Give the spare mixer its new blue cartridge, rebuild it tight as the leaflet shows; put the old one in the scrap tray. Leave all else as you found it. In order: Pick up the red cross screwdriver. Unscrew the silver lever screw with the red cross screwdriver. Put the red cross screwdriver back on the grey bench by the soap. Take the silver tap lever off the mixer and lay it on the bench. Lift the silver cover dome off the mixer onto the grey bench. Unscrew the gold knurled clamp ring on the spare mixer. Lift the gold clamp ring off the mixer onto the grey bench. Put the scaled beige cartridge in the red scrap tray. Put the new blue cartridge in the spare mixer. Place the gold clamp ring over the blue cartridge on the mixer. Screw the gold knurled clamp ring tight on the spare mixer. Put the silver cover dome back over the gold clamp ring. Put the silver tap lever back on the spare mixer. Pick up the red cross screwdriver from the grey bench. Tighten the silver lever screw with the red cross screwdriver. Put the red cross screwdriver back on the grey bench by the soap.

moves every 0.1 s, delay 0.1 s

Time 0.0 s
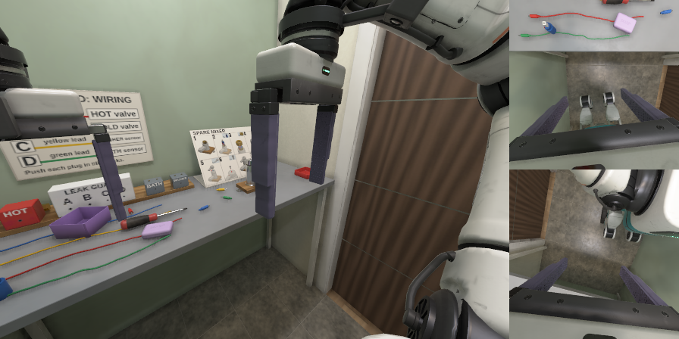C520 R518530307500600500430500429128e588491305 L439539293500600500570500572128e420505228

hold
R500498500 L500498500
R500494500e500494500 L500494500e500494500
R500489500e500488500 L500489500e499488500
R500484500e500483500 L500484500e499483500
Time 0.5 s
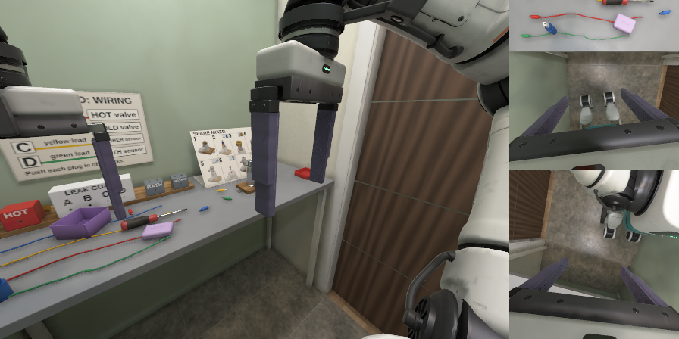C520 R518530307500600500430500429128e588492304 L439539293500600500570500572128e420506228

R500479500e500480500 L500479500e501480500
R500475500e499478499 L500474500e503477501
R500476500e499478499 L500475500e502478501
R500479500e500479500 L500479500e500479500
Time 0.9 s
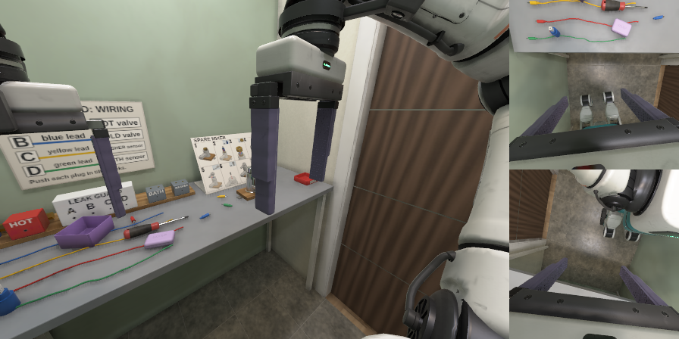C520 R518528307500600500430500429128e587491304 L439537293500600500570500572128e421504228

R500479500e500479500 L500480500e500479500
R500479500e500479500 L500479500e500479500
R500479500e500479500 L500479500e500479500
R500479500e500479500 L500479500e500479500
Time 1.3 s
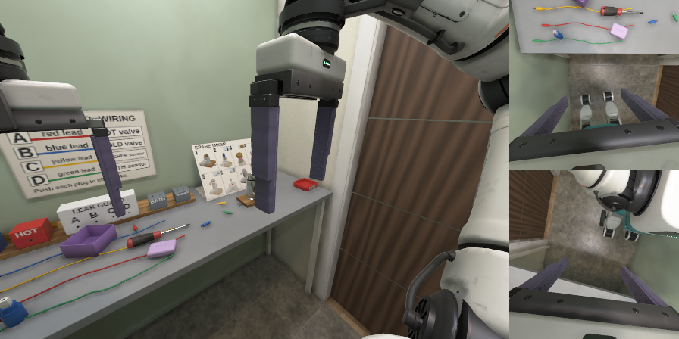C520 R518528307500600500430500429128e587491304 L439537293500600500570500572128e421504228

R500479500e500480500 L500479500e500479500
R500480500e500480500 L500480500e500480500
R500480500e500480500 L500480500e500480500
R500481500e500480500 L500481500e500480500
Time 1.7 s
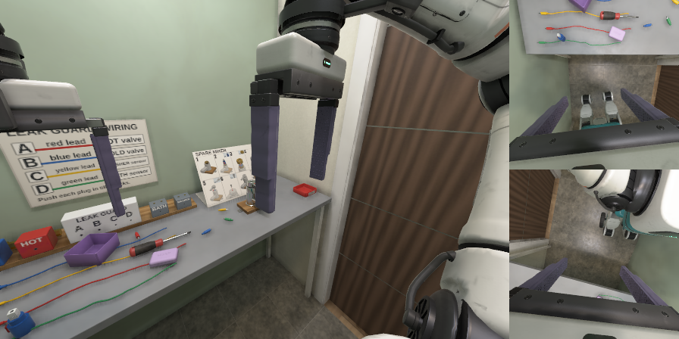C520 R518528307500600500430500429128e587492304 L439537293500600500570500572128e421505228

R500482500e500481500 L500482500e499481500
R500481500e500481500 L500481500e499481500
R500480500e500480500 L500480500e500480500
R500480500e500480500 L500480500e500480500
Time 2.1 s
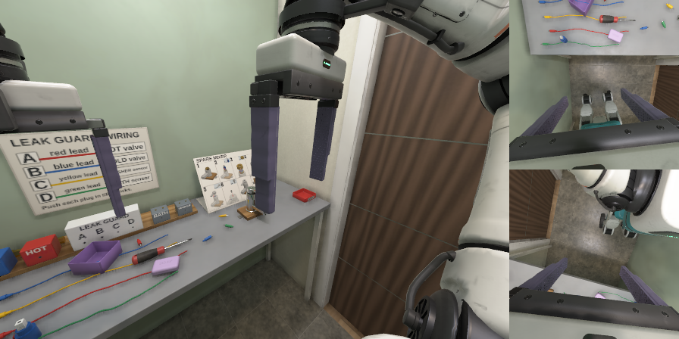C520 R518528307500600500430500429128e587491304 L439537293500600500570500572128e421504228

R500482500e501481501 L500482500e499481500
R500486500e502482502 L500486500e496483499
R500492500e502488502 L500492500e497489499
hold
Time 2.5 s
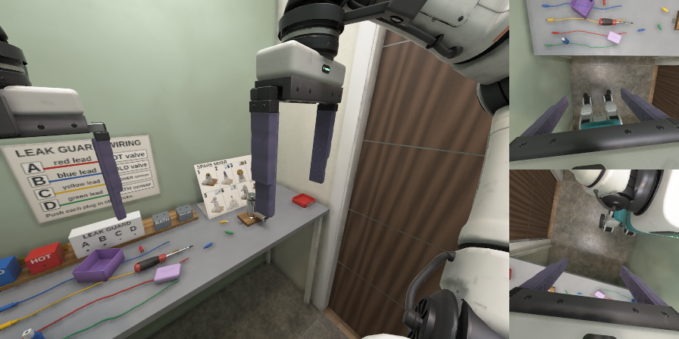C520 R518530307500600500430500429128e588492305 L439539293500600500570500572128e420506228

hold
hold
hold
L498498501501499500500
